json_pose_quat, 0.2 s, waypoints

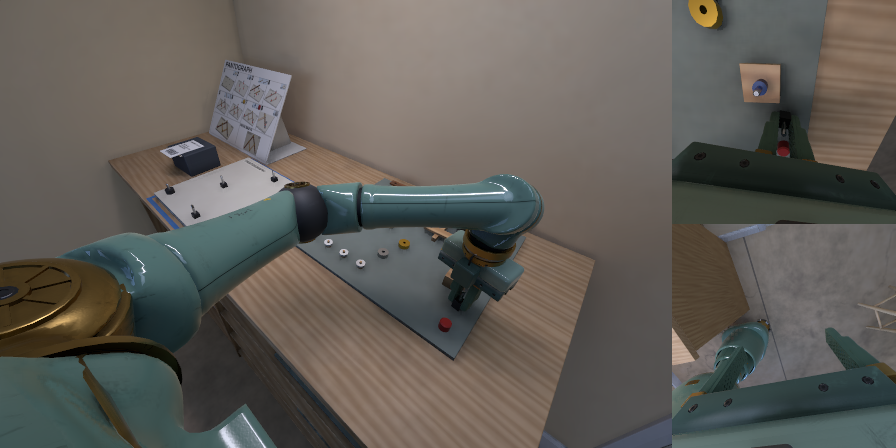R 381 -469 1098, 0 0 -100, 0 -100 0, 110. L 537 102 883, 0 0 -100, -19 -98 0, 15. Base. Camera 159 58 1310, 56 53 -63, 69 -73 0
{"right": {"position": [0.381, -0.469, 1.098], "rotation": [0.000, -1.000, 0.000, 0.000], "gripper": 0.110}, "left": {"position": [0.537, 0.102, 0.883], "rotation": [0.002, -0.996, 0.094, 0.001], "gripper": 0.015}, "base": [0.000, 0.000, 0.000]}

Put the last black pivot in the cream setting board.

{"left": {"position": [0.538, 0.102, 0.899], "gripper": 0.000}}
